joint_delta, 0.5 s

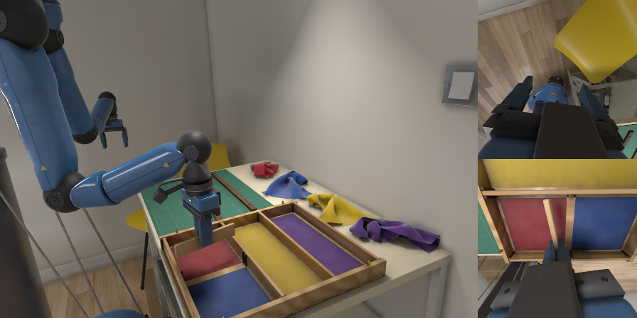R joints 27 -3 116 0 -113 -37, 370 -364 879, 0 1 -100, 17 -99 -1, 7. L joints 69 18 95 0 -112 -1, 245 639 905, 0 1 -100, 92 -39 0, 94. Torso joints 713. Base. Camera 195 -1021 1286, 37 88 -31, 91 -41 -7

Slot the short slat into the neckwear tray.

R545520458496527554493 L500500499500500500500 B500500500
